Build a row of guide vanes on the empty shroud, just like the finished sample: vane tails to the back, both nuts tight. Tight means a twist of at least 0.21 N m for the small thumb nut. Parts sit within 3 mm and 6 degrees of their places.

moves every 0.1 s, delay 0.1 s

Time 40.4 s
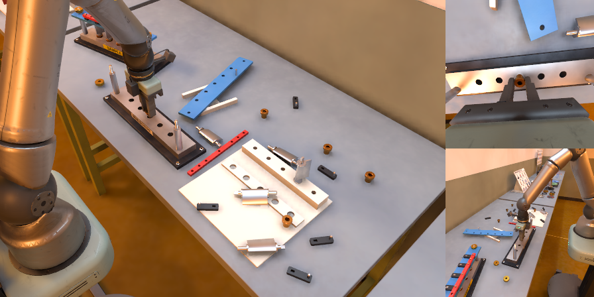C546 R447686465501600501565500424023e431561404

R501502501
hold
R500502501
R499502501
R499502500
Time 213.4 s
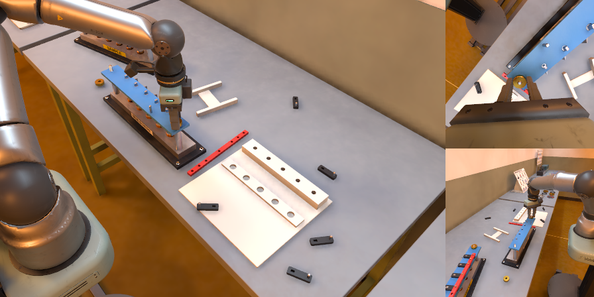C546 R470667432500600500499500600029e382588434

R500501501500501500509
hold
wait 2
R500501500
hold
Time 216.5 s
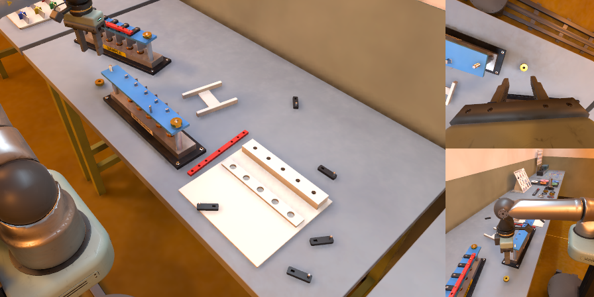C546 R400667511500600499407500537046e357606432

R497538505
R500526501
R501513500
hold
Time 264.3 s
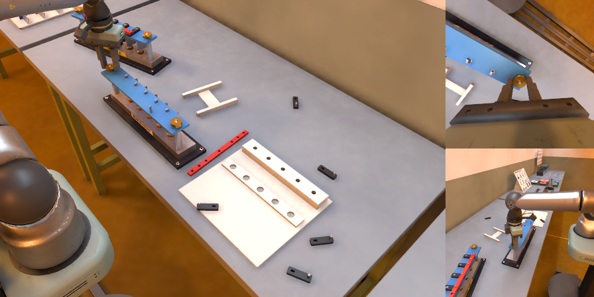C546 R418667492500600500403500524040e356598427

hold
hold
hold
R500500500500500500462
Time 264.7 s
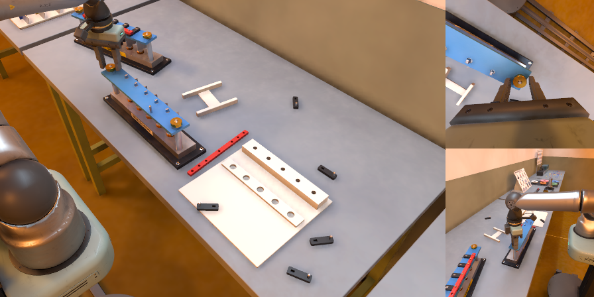C546 R418667492500600500403500524039e356598427

hold
hold
hold
R500500500500505500500e498505501
R500500500500515500500e496508502
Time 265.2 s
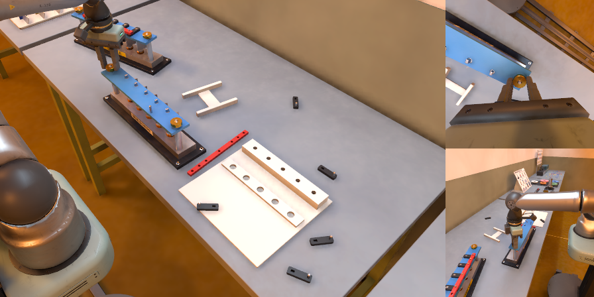C546 R418667492500600500404500527029e356599427

R500500500500516500500
R500500500500509500500
hold
hold
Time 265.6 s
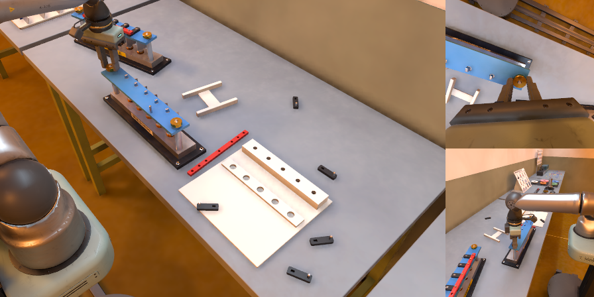C546 R418667492500600500408500540029e355600428

R500500500500510500500
R500500500500519500500
R500500500500514500500
hold
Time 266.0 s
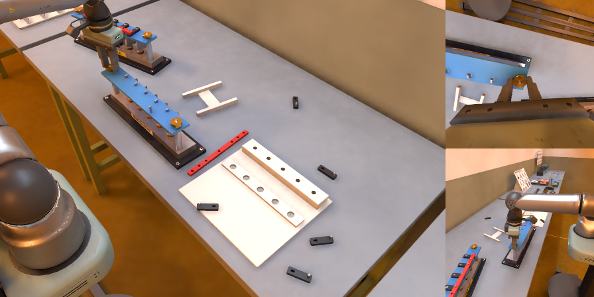C546 R418667492500600500416500555029e355601428

hold
R500500500500500500515
R500500500500500500509
hold
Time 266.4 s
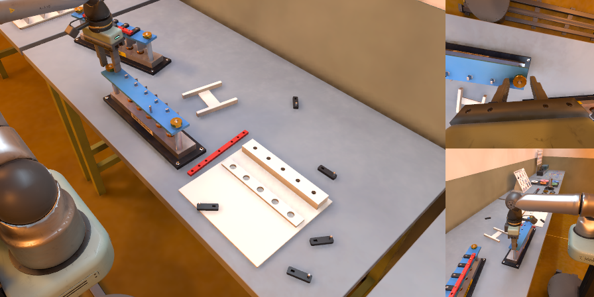C546 R418667492500600500417500556044e355601428

hold
hold
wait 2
R500492500
R501483499
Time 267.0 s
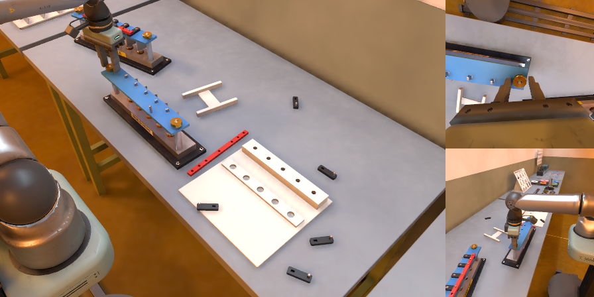C546 R418666492500600500417500556038e355601428

R504474496500501500500e503491496
R509469491500502500492e504488495
R521477480500504500500e506486495
R532490469500506500500e507488497
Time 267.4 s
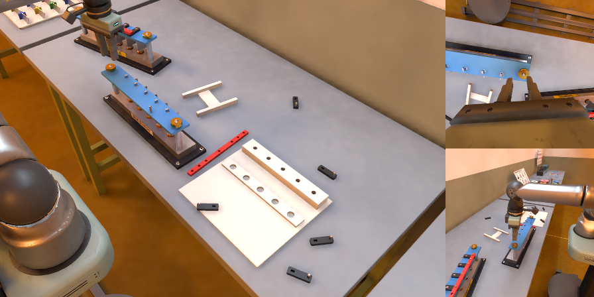C546 R421655489500600500418500558030e356597426

R537500465500507500500e508492500
R537505464500507500500e510494503
R537506464500507500500e512494505
R538506464499507500500e515495507
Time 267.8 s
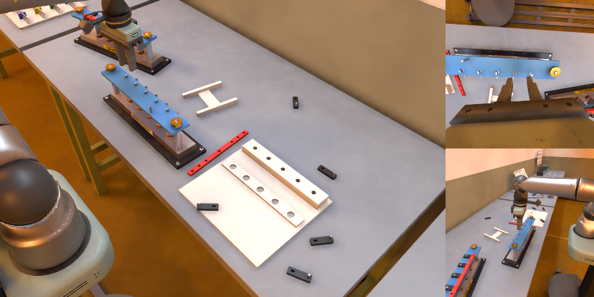C546 R437655474500600501425499566030e360593426

R538506465499507500500
R538506465500507499500
R537506464500507499500
R537506464500507500500
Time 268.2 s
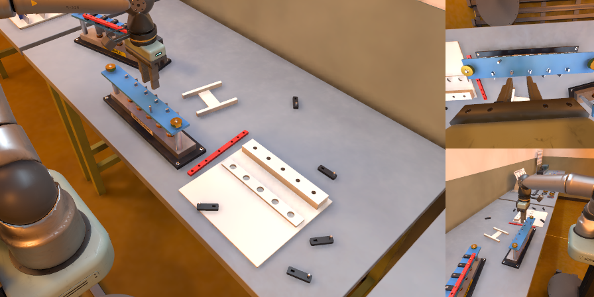C546 R454658458500600501433500574030e368590429

R538506464499507500500e528498512
R537506464499507500500e529499512
R537507464500507500500e533498511
R538506464500507499500
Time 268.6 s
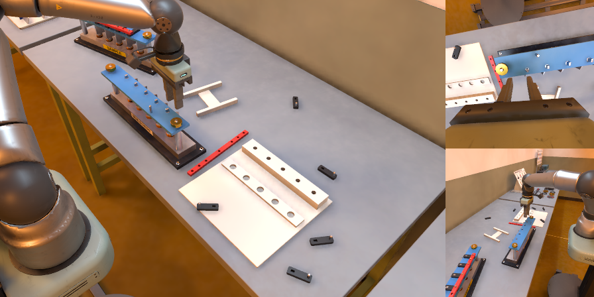C546 R471660441499600500441500581030e380588433

R537506465500507499500
R537506465500507500500
R538506464500508500500
R537506464499507500500
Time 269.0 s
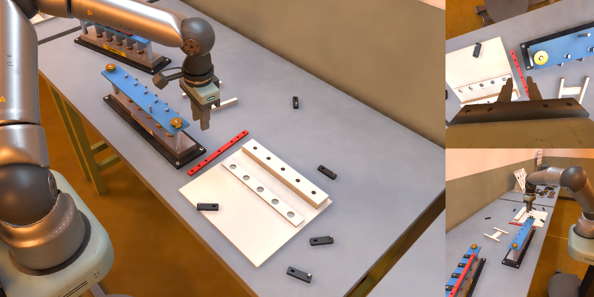C546 R488663425499600500451499587030e398586437

R537506464499507499500e544504503
R538506464500507499500e546505501
R538506464500507499500e547505497
R537506464500507500500e547506494
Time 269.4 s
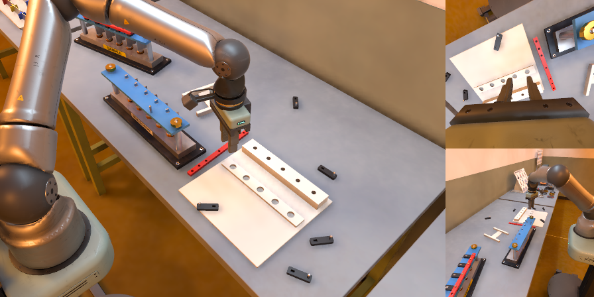C546 R505666409500600500461500592030e419587437

R537506465500507500500
R537506464500507499500
R537506464500507499500
R538506464500507500500e546512485
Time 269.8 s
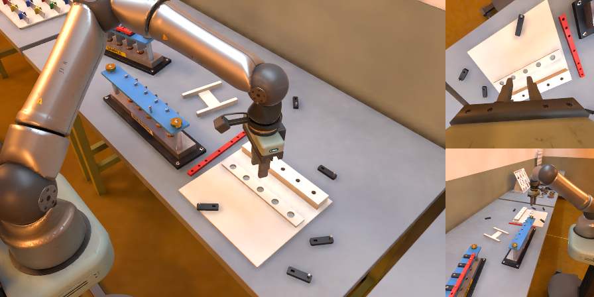C546 R523669391500600500472500596030e445591431

R538506464500507500500e545515483
R537506465500507499500e542514479
R537506464500507499500e541515477
R536509465500507500500
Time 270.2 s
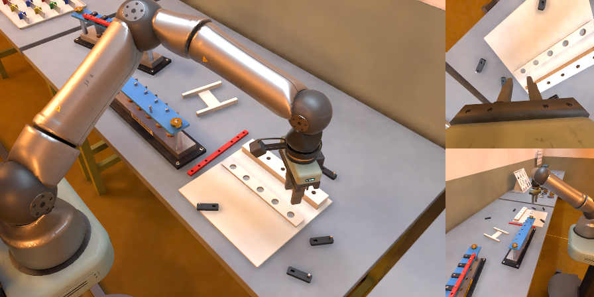C546 R538672377500600500482500598030e460596425

R531519470500506500500
R523527477500504499500
R514527488500503499500
R505521496
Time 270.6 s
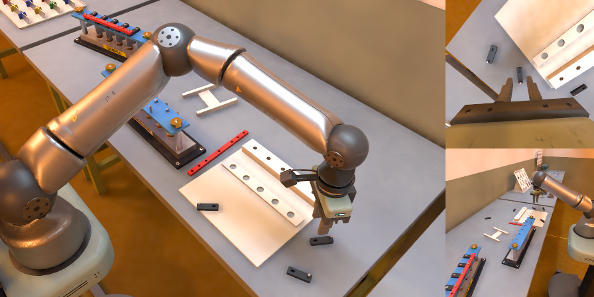C546 R551682365499600500490500600030e478605414

R501511499
hold
hold
R500500501
hold
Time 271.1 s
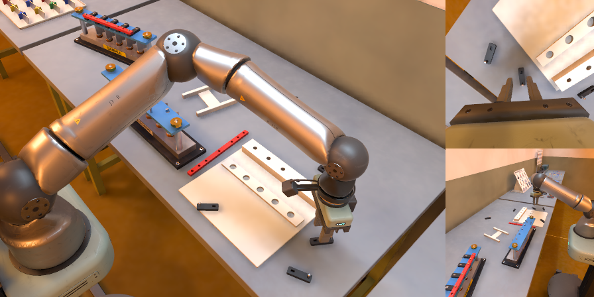C546 R551685364500600500490500600030e479606414

hold
R500508501
R500517501500499500500e502510503
R501521501e503512503
R501521502500499500500e503510502
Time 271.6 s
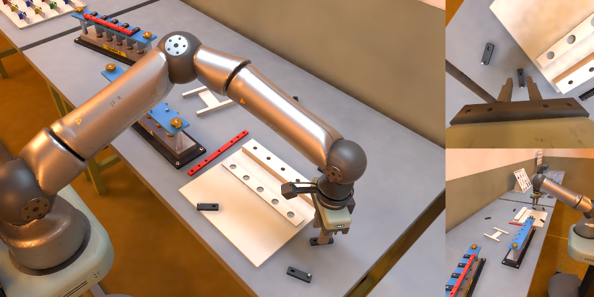C546 R551689365500600500490500599030e479608414

R500517501e503510502
R500513500e501507502
R500507500
hold
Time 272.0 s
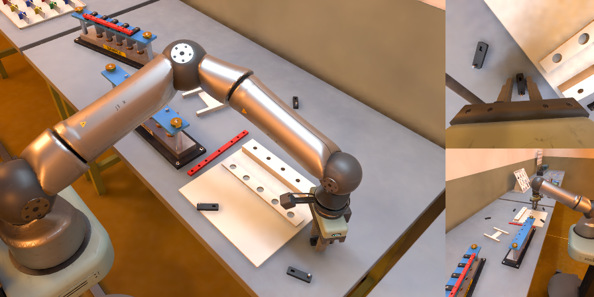C546 R552696365500600500489500599030e481613415

R500500500
R500500500500500500470
hold
hold
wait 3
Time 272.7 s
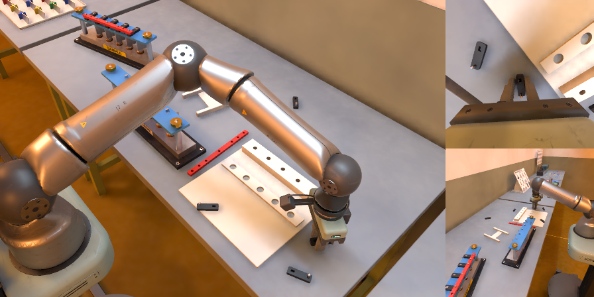C546 R552697365500600500489500599015e481613415

hold
hold
R500495500
R500489500
R500487500
